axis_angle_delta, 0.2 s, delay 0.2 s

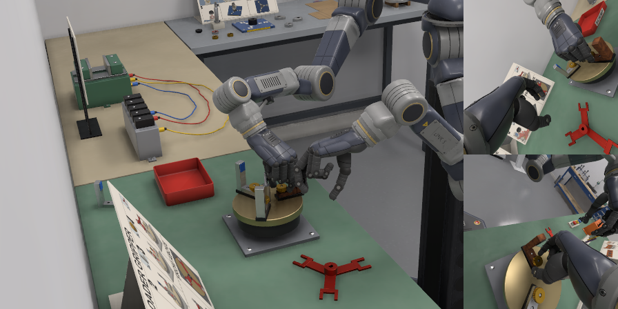R 480 171 959, 0 0 -100, -58 82 0, 17, tips 15 24 124, 16 67 125, 7 44 70, -10 41 62, -22 41 56. L 470 360 1042, 33 13 -93, -83 51 -23, 42, tips 15 -18 125, 24 -76 125, 6 -75 125, -10 -40 66, -21 -39 59. Base. Camera 921 1373 1673, -24 -87 -44, -95 30 -8

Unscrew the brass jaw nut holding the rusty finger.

right position: 0.0 0.0 0.0; gripper: 0.0; thumb: -0.2 1.4 -0.2; index: 0.1 -1.4 -0.2; middle: 0.0 0.0 0.0; ring: 0.0 0.0 0.0; little: 0.1 0.0 -0.1
left position: 0.0 0.0 0.0; gripper: 4.2; thumb: 0.0 0.0 0.0; index: 0.0 0.0 0.0; middle: 0.0 -0.1 0.0; ring: 0.0 0.0 0.0; little: 0.0 -0.1 -0.1
base: 0.0 0.0 0.0
